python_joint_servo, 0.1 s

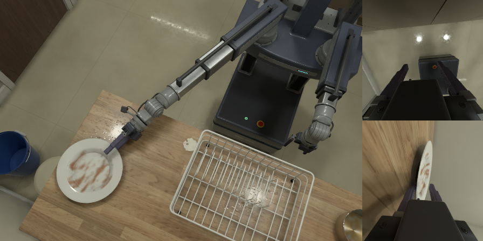R joints 24 130 130 1 -15 -91, 864 -530 943, 89 -39 -26, 23 -10 97, 36. L joints 0 3 34 0 -90 0, 485 169 766, -1 0 -100, 0 -100 0, 80. Torso joints 515. Camera 1030 -167 2047, -33 -14 -93, -40 92 1
right.servo_j([0.417, 0.130, 0.130, 0.014, -0.258, -1.584])
right.gripper.move(0.036)
left.servo_j([0.000, 0.003, 0.034, 0.002, -1.579, 0.000])
left.gripper.move(0.080)
torso.move(0.515)

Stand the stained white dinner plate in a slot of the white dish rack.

right.servo_j([0.417, 0.131, 0.131, 0.013, -0.258, -1.583])
